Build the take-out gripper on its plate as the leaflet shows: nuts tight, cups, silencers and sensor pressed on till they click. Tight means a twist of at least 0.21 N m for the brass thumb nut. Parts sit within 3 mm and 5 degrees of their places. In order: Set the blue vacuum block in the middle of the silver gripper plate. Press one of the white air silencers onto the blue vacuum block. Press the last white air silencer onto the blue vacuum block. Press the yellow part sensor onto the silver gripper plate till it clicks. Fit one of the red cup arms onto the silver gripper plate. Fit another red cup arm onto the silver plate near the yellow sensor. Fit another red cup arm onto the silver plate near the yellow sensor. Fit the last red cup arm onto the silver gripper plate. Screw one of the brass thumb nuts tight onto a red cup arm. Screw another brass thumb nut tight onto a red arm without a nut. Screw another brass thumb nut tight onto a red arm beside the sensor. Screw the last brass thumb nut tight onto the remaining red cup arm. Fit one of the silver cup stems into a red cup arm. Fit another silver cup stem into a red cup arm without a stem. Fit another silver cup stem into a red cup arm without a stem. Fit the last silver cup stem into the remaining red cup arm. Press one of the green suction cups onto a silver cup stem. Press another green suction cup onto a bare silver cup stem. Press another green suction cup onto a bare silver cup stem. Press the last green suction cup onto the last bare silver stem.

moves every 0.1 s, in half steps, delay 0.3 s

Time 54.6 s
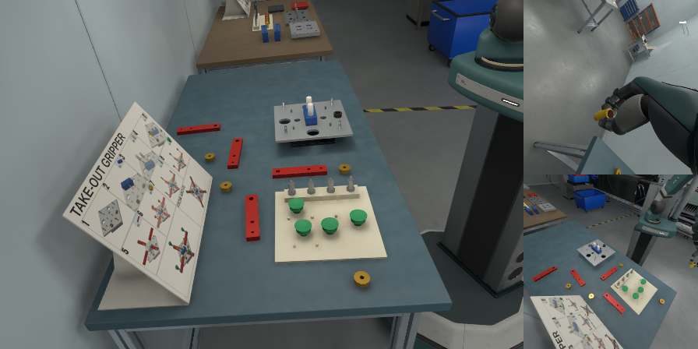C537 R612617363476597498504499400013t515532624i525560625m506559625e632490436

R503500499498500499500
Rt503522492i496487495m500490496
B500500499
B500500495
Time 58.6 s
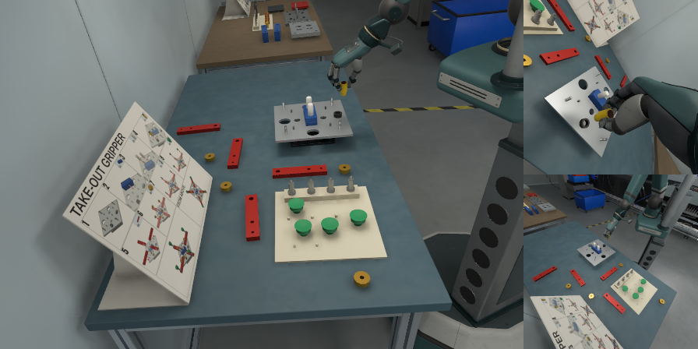C537 R552617512497597524400498496013t515532624i523560626m506559625e626489493

B497500438
B497500442
R500500500 B497500447
B497500452
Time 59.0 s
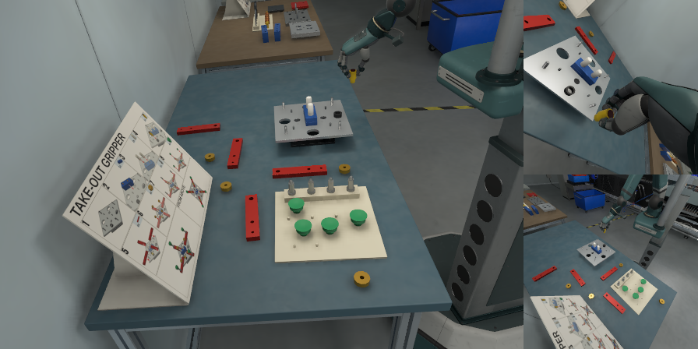C537 R564617532502597524401498516013t515532624i523560626m506559625e632489499

R501498498 B497500457
B498500462
B498500467
R500500500 B499500473
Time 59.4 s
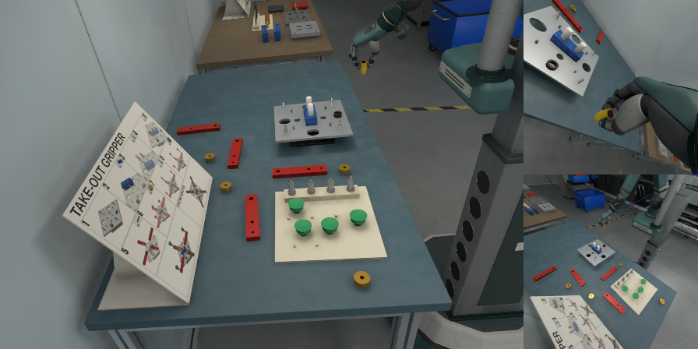C537 R575617546506597523405498532013t515532624i523560626m506559625e637490502

B499500478
B499500483
R500500500 B499500489
B499500495
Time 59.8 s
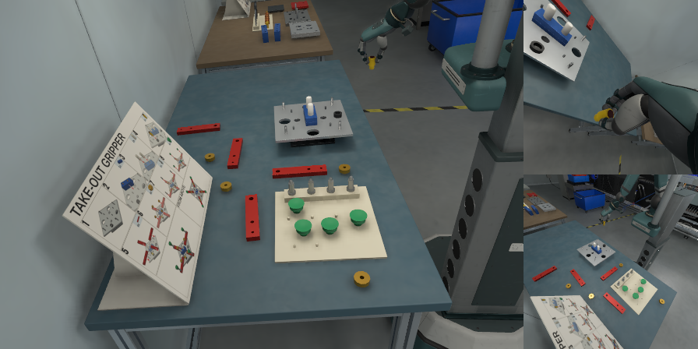C537 R583616554508597522409498541013t515532624i523560626m506559625e641489504

hold
hold
R470506477500490500500
R438514453500482500500
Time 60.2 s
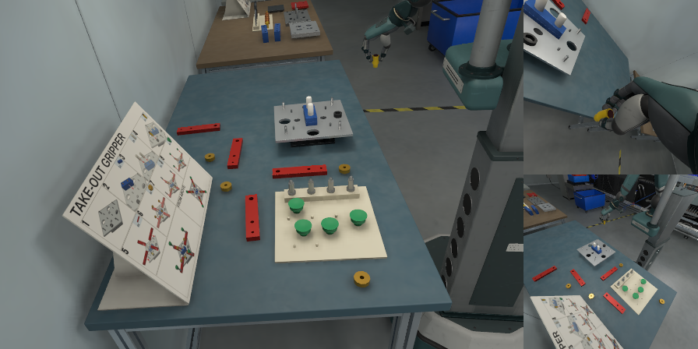C537 R586616556509597522410498544013t515532624i523560626m506559625e642489505

R422518438499476502500
R421518429501476503500
R425518424501474503500
R428520419499474502500
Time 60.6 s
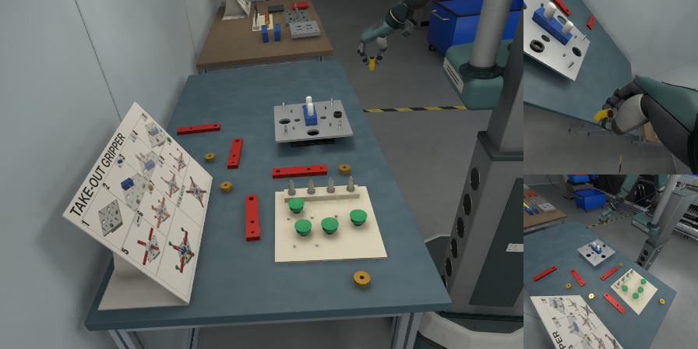C537 R580618552507597522408498538013t515532624i523560626m506559625e639490504

R435518412499476502500
R442518404499476504500
R441520406499476504500
R438522415499478502500
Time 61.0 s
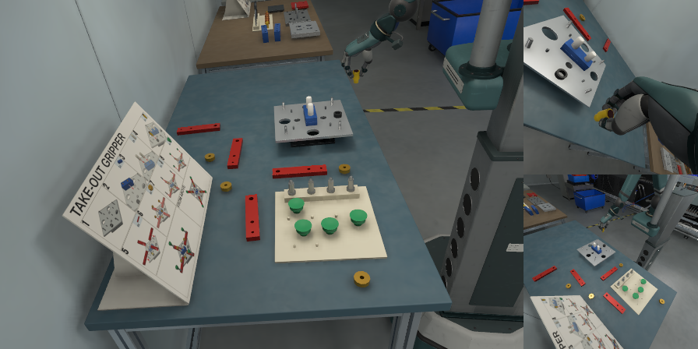C537 R565622538502597524402497521013t515532624i523560626m506559625e630494502

R449536440499484502500
R469544462499490502500
R486534478
hold
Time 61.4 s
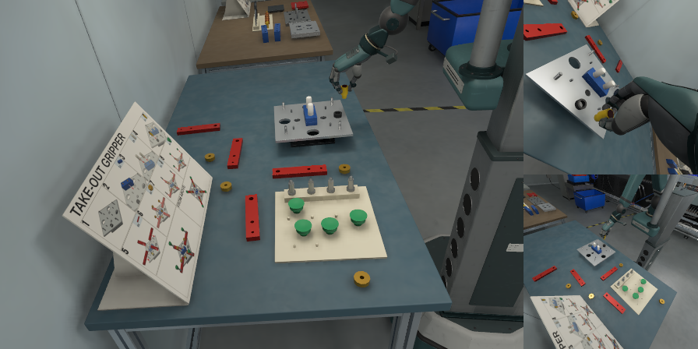C537 R553626520497597524400496504013t515532624i523560626m506559625e622497497

hold
hold
hold
hold
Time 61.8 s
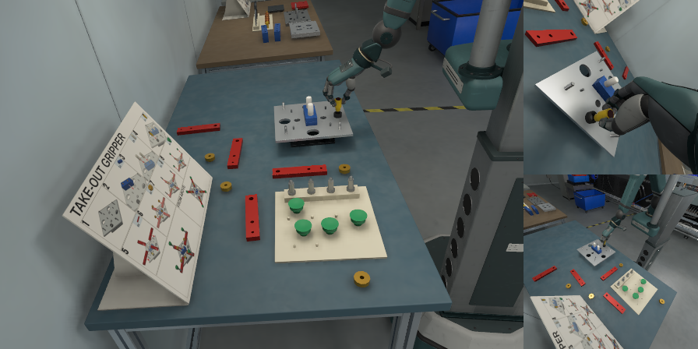C537 R549633515496597523400496500013t515532624i523560626m506559625e615502497

hold
R501500498
R499504496
R499508496500498500500
R499510497
R500510500
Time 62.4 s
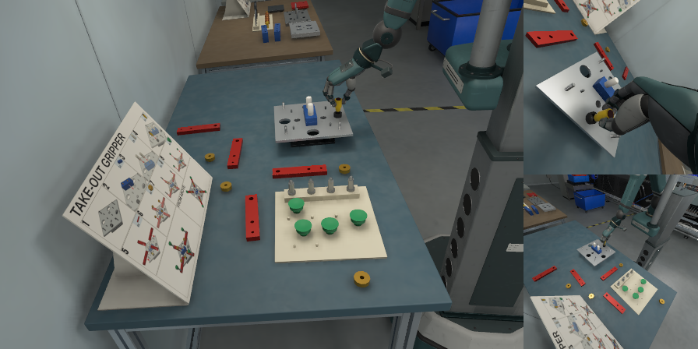C537 R549633515495597523400495500013t515532624i523560626m506559625e615502496

R500510500
R500510500
R501510498
R500510500
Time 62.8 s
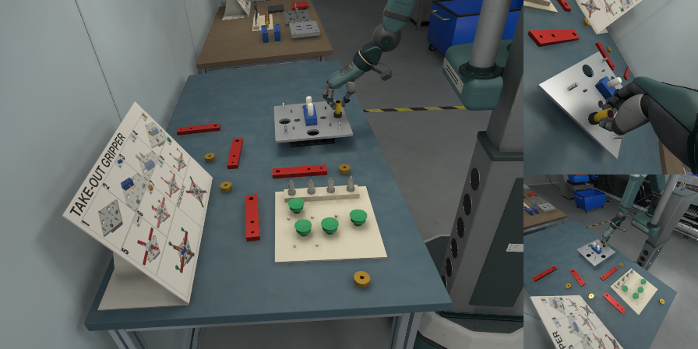C537 R548635514495597523400495499013t515532624i523560626m506559625e614503497

R500510500
R500508500
hold
hold
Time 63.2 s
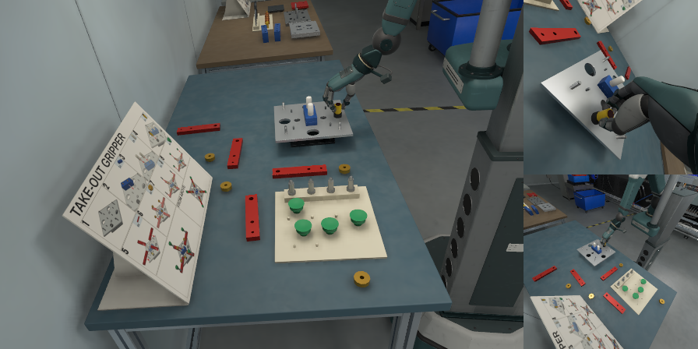C537 R548637514495597523400495499013t514532624i523560626m506559625e612504497

R502508501t505529488i498483493m499487494
R503512499t505531487m499486494
R503514499i497483492m500486493
R501514498i496483493
R501516498
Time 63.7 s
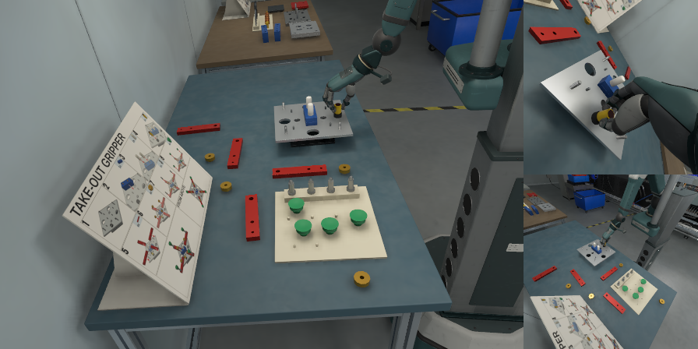C537 R548637515495597523400495499013t514532624i524560626m506559625e611505497

R503516499
R501516498t505532486i496486494m498485493
hold
hold
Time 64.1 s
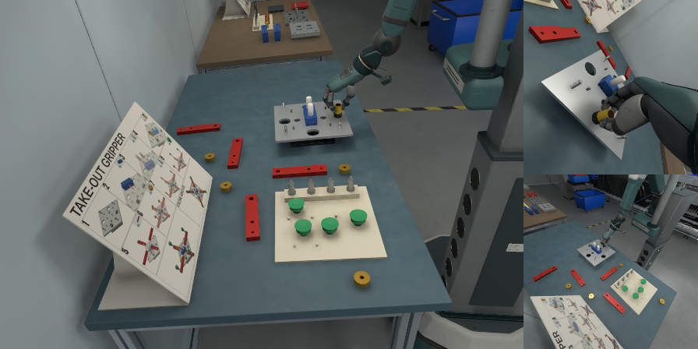C537 R548637515495597523400495499012t514531624i525558625m507559625e611505497

R501518498
hold
hold
R501510498t504524491i497489496m499489495
